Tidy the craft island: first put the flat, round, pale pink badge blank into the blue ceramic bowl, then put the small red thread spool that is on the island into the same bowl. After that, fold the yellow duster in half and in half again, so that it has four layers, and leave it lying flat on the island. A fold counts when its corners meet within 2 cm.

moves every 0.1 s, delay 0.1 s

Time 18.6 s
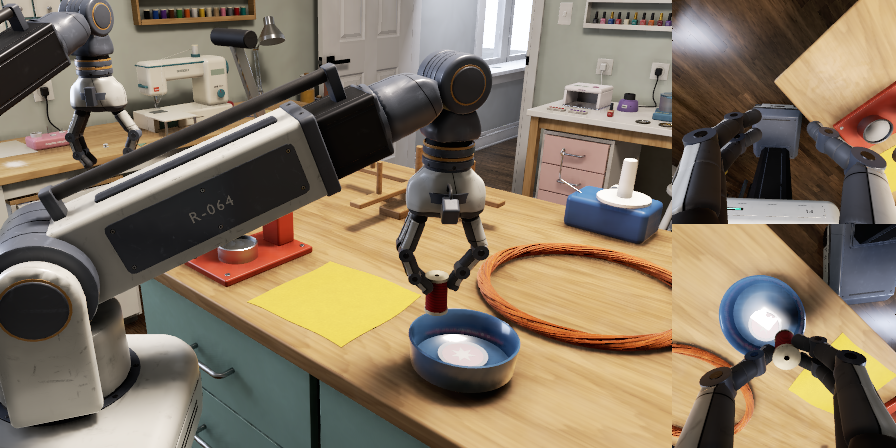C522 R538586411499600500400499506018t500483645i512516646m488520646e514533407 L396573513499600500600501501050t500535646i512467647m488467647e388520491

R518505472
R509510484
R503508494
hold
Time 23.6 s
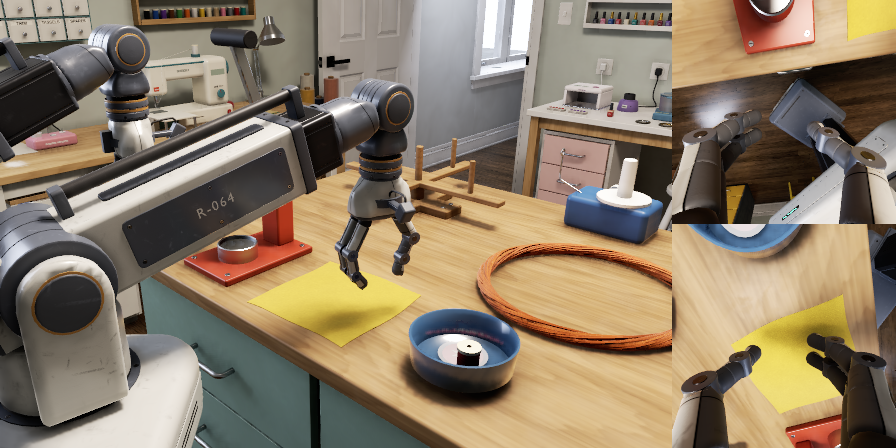C522 R516598448500600500411500455050t500466646i512533647m488533647e497543433 L429582464500600501550501413050t500535646i512467647m488467647e412530447

L536507481499520499500
L539508484500520500500
L540508487500519500500
L540508490500519499500
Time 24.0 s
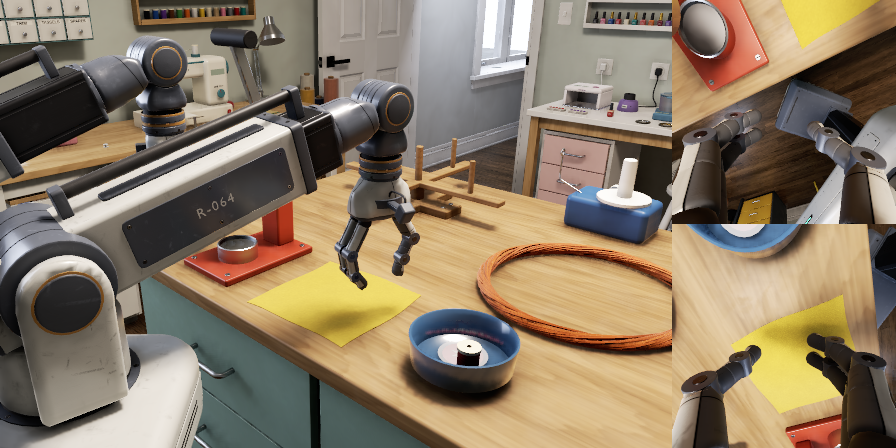C522 R516599447500600500411500455050t500466646i512533647m488533647e496543433 L444586457499600501524501403050t500535646i512467647m488467647e425532442

L540508494500520499500
L540509499500520499500
L540509503500520500500
L539509507500520500500
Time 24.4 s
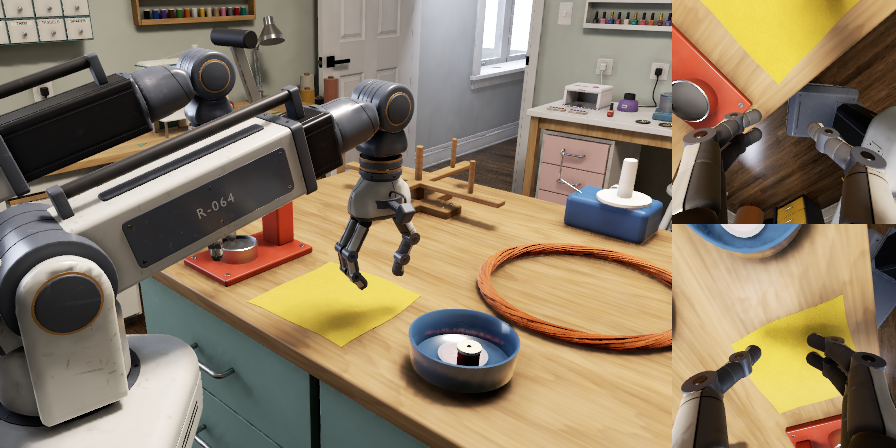C522 R516598447500600500411500455050t500466646i512533647m488533647e497543433 L461590456499600500496500400050t500535646i512467647m488467647e441535443

L539509511500520499500
L537509515500520499500
L535509518500520499500
L530509520500520499500
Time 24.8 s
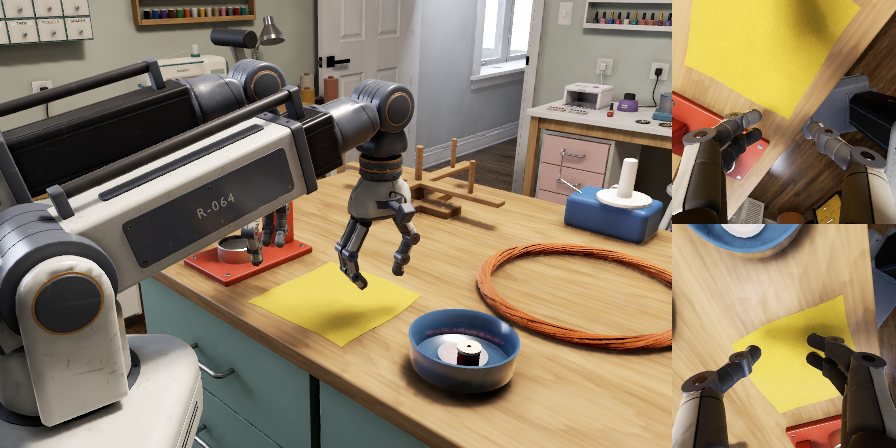C522 R517599447500600500411500455050t500466646i512533647m488533647e497543433 L479595463500600500464500407050t500535646i512467647m488467647e456538449

L526507520500520499500
L520506519501520499500
L516505517501519499500
L511503513500516500500
